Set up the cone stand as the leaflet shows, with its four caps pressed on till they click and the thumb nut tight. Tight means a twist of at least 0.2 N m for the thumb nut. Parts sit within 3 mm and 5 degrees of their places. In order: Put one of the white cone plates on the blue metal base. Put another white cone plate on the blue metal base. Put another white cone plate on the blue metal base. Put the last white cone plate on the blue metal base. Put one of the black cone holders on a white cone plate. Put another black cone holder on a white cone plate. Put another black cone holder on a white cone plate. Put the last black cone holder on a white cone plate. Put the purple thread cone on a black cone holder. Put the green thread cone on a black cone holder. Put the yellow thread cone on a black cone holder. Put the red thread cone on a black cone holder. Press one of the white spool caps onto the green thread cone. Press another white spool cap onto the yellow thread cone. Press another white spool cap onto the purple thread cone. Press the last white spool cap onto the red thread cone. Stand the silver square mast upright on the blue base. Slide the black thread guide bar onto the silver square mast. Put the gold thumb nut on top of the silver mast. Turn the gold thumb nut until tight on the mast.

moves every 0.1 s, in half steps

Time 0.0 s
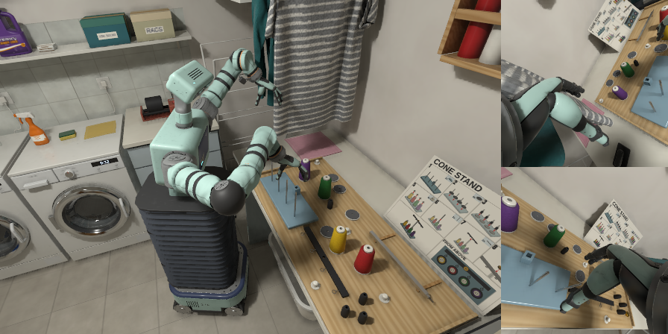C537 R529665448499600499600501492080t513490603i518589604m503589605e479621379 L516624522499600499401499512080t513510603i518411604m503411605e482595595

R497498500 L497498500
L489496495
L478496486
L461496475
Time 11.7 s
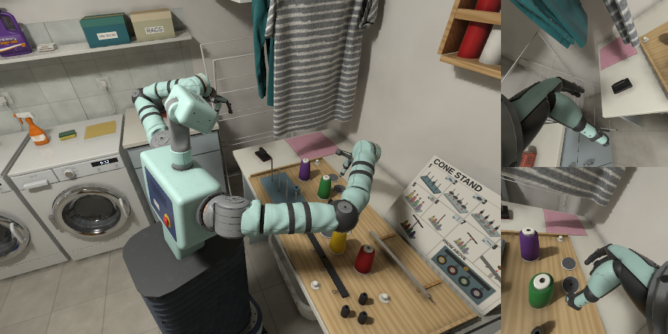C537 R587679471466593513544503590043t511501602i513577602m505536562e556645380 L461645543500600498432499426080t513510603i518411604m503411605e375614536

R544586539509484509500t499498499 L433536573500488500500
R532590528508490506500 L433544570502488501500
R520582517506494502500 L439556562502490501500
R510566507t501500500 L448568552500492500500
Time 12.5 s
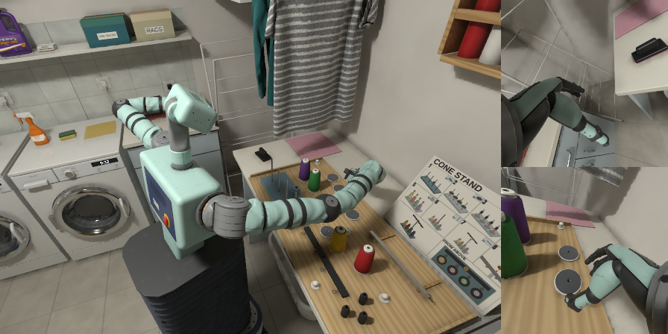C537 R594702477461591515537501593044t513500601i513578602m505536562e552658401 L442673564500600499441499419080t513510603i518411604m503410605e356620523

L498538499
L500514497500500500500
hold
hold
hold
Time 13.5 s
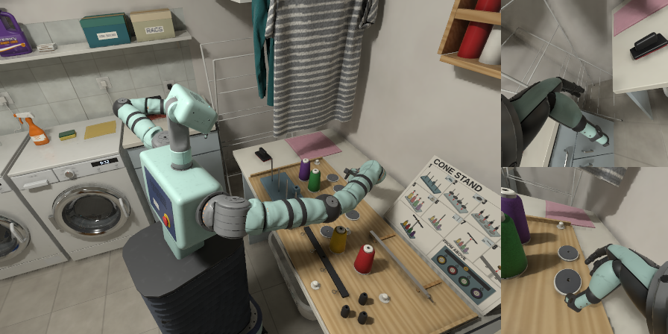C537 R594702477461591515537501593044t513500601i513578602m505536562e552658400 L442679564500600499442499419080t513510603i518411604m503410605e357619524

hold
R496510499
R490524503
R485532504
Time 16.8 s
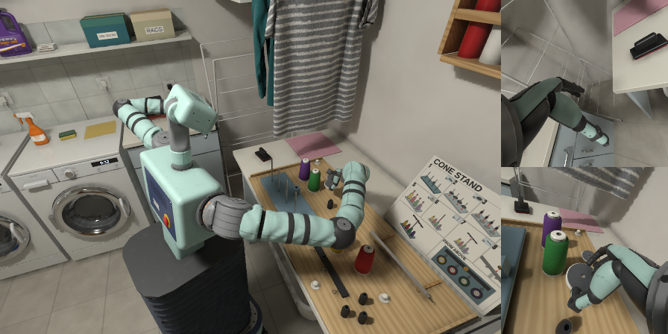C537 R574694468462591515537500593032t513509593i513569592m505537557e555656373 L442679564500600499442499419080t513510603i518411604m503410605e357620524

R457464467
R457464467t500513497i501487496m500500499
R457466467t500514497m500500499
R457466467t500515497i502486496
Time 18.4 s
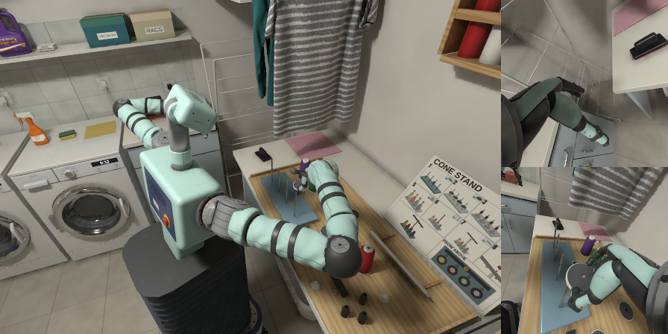C537 R536669440462591515537500593032t514509593i513569592m505537553e543632338 L442679564500600499442499419080t513510603i518411604m503410605e357620524

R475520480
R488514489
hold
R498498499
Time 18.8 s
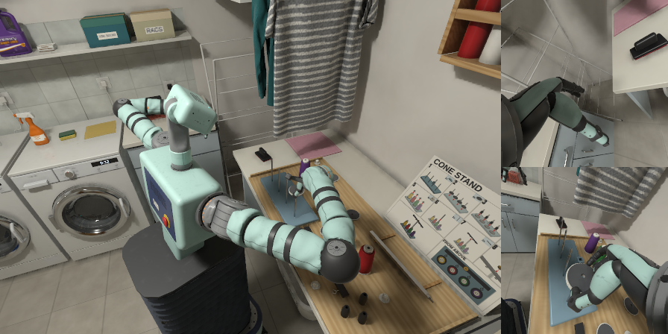C537 R533672437461591515537500593032t514509593i513569592m505537553e541631336 L442679564500600499442499419080t513510603i518411604m503410605e357620524

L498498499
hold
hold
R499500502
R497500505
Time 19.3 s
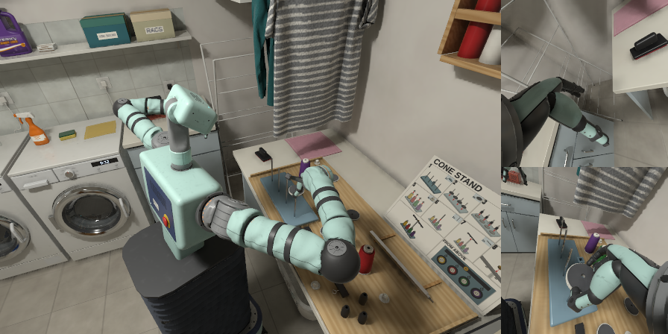C537 R533673437461591515537501593032t514509593i513569592m505537553e541632336 L442679564500600499442499419080t513510603i518411604m503410605e357620524

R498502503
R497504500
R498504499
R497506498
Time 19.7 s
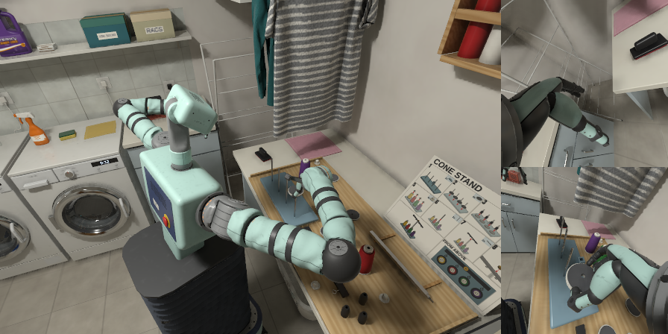C537 R532674438461591515537501593032t514509593i513569592m505537553e542633337 L442679564500600499442499419080t513510603i518411604m503410605e357620524

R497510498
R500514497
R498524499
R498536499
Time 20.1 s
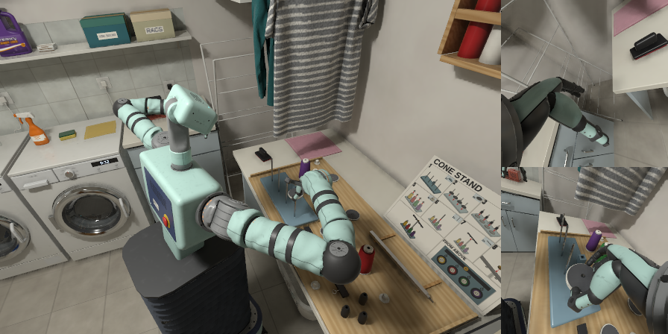C537 R532677438461591515537500593032t514509593i513569592m505537553e542634337 L442679564500600499442499419080t513510603i518411604m503410605e357620524

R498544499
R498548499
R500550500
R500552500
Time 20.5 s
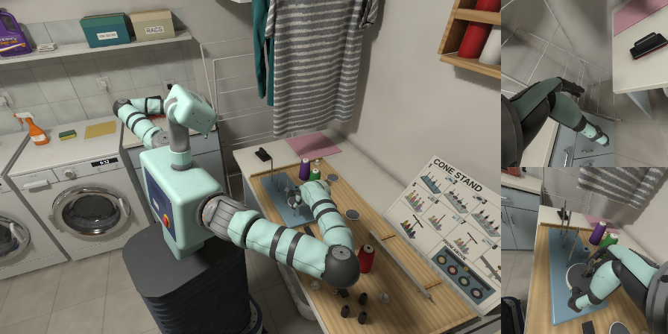C537 R532689438461591515537501593032t513509593i513569592m505537553e543640337 L442679564500600499442499419080t513510603i518411604m503410605e357620524

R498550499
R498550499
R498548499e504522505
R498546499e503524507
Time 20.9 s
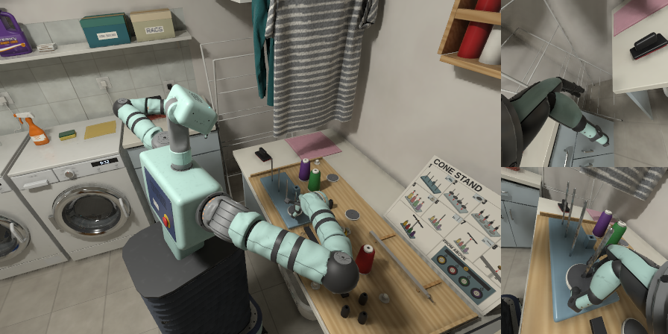C537 R532701438461591515537501593032t514509593i513569592m505537553e544646338 L442679564500600499442499419080t513510603i518411604m503410605e357620524

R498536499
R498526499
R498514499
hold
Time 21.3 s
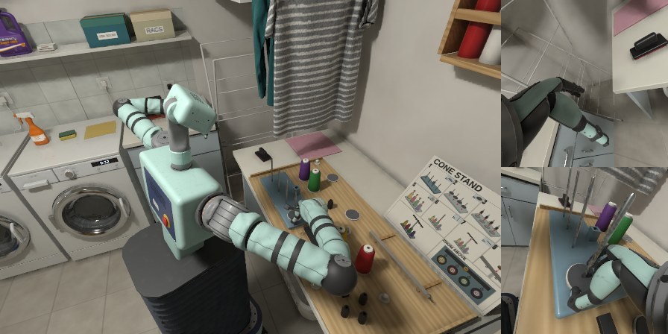C537 R532707438461591515537501593032t514509593i513569592m505537553e544650339 L442679564500600499442499419080t513510603i518411604m503410605e357619524

hold
Rt499509498i501491498
R498498499t501500500i500499500
Rt500499501i500501501
Rt501498503i500502503
Ri500503504
Rt500497504i500503505
Rt498493507i500505508m500499503
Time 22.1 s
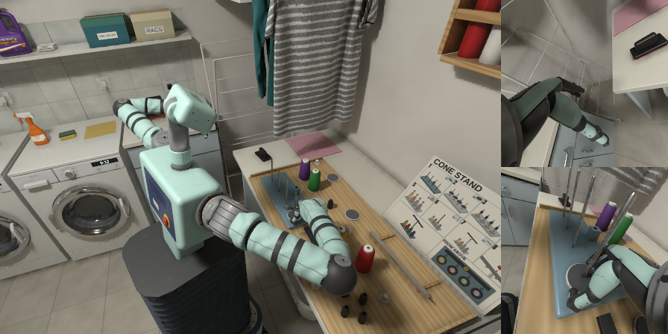C537 R532707438461591515537501593036t515506596i512573596m505537553e544650339 L442679564500600499442499419080t513510603i518411604m503410605e357619524

Rt497493506i500506506m500500505
Rt498496504i500508505m500500506
Rt495496501i500508502m500500505
R500504497i500506501m500500505
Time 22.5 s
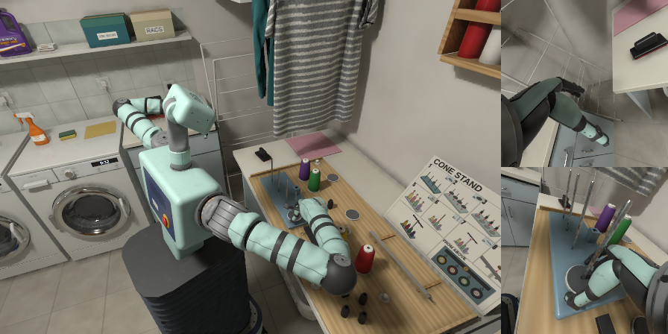C537 R532706438461591515537500593043t514502602i513578604m505537559e544650339 L442679564500600499442499419080t513510603i518411604m503410605e358619524

R500502497
R500488497t494496499i499503499
R500468497i499501499
R510454500t500499499i499498498
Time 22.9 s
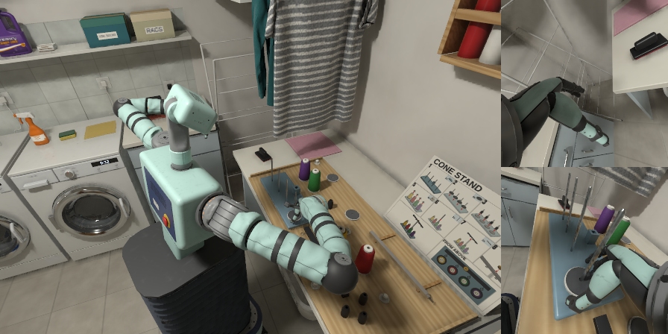C537 R532704438461591515537501593048t510499601i513582603m505537562e544647339 L442679564500600499442499419080t513510603i518411604m503410605e357619524

R529454501502502501500t503501500i500496499
R548462502500506503500
R562474503500508503500
R575480505502510501500t501501500
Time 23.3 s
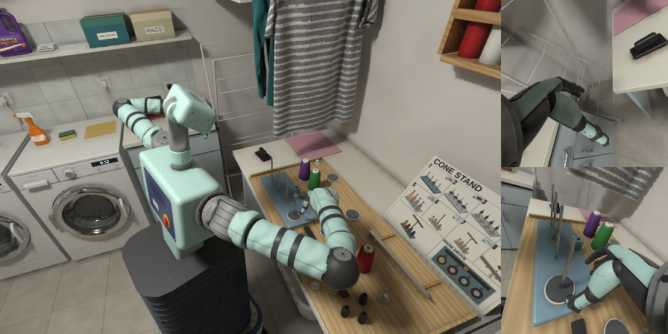C537 R542695439460590516540501592046t512500601i513579602m505537562e544643339 L442679564500600499442499419080t513510603i518411604m503410605e357619524

R587482508502512501500
R590482518503516502500
R586480532503518502500
R568478553502516501500
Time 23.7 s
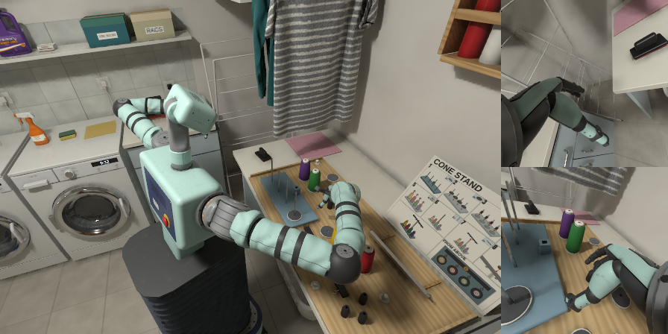C537 R560692443460589522548500587045t513500601i513579602m505537562e547646345 L442679564500600499442499419080t513510603i518411604m503410605e357619524

R544480576502516501500
R516482590502518501500
R487484594502518501500
R472484591503516502500
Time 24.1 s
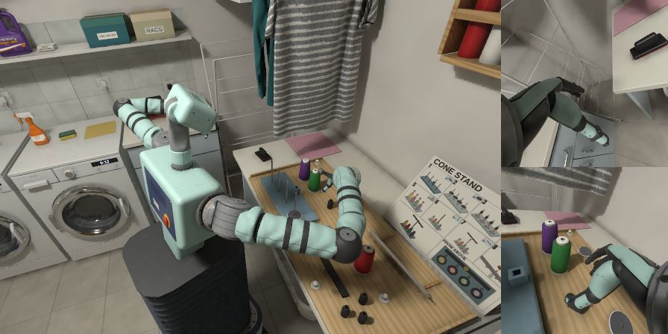C537 R567688463461588527560502580045t513500601i513579602m505537562e553649360 L442679564500600499442499419080t513510603i518411604m503410605e357619524

R469484588504514501500
R472486576503512500500
R478490558503508500500
R484492536
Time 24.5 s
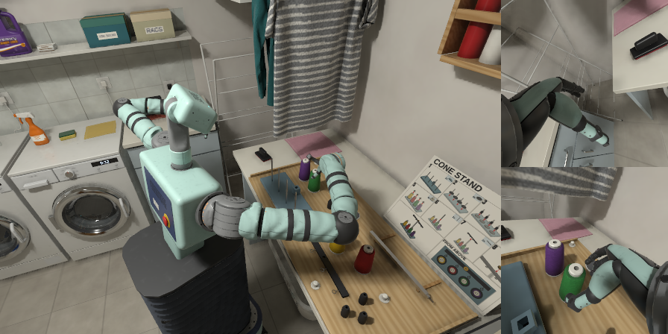C537 R562686480462587532566501575045t513500601i513579602m505537562e556650374 L442679564500600499442499419080t513510603i518411604m503410605e357619524

R492494511500502500500
hold
hold
R498498499
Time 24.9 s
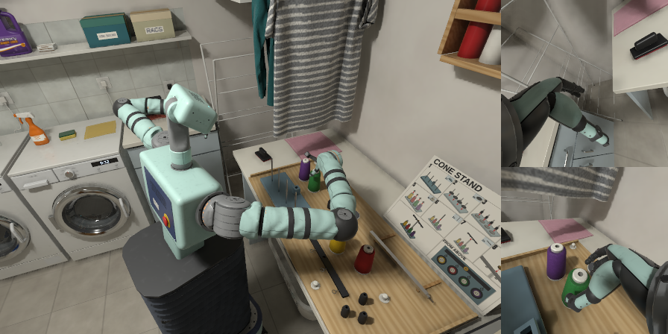C537 R561685482463587532567501574045t513500601i513579602m505537562e556650376 L442679564500600499442499419080t513510603i518411604m503410605e357619524

Ri500501500m500500501
Rt500497502i502503502m499500510
Rt500494503i504506503m499511528
Rt501492502i505508502m499535539
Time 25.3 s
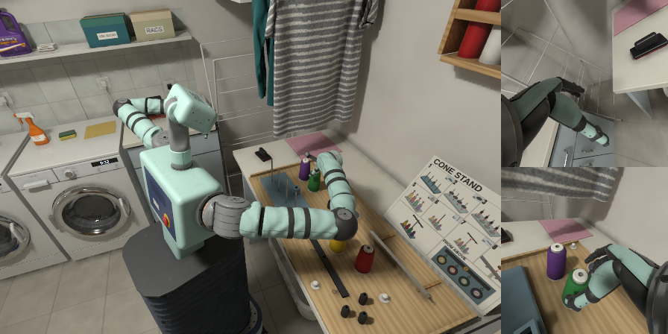C537 R561685482462587532567501574050t513497603i514583604m504537574e556650376 L442679564500600499442499419080t513510603i518411604m503410605e357619524

Rt500493500i505506500m501546532
Rt500495500i504503500m501542515
Rm501523502
Ri501501500m500511499
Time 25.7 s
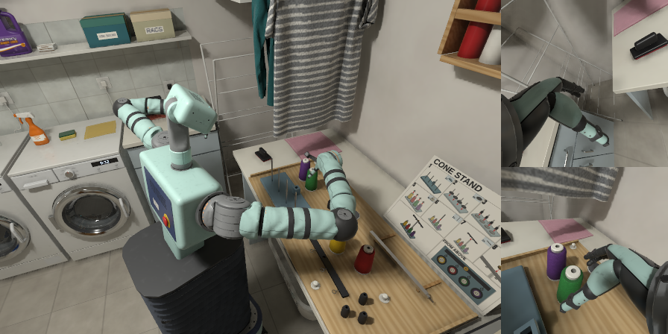C537 R561685482463587532567501574080t513490603i520589604m505585606e556650376 L442679564500600499442499419080t513510603i518411604m503410605e357619524

hold
Rm500502500
Ri498500500m499486499
Ri495500500m499463489
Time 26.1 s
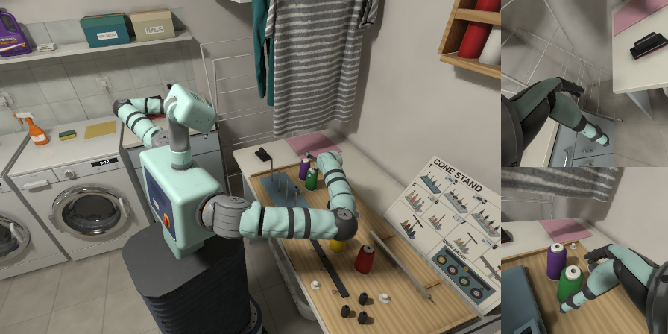C537 R561685482463587532567501574080t513490603i520589604m505586605e556650376 L442679564500600499442499419080t513510603i518411604m503410605e357619524

Ri494500500m500452469
Ri495500500m501465462
Rm501484473
hold
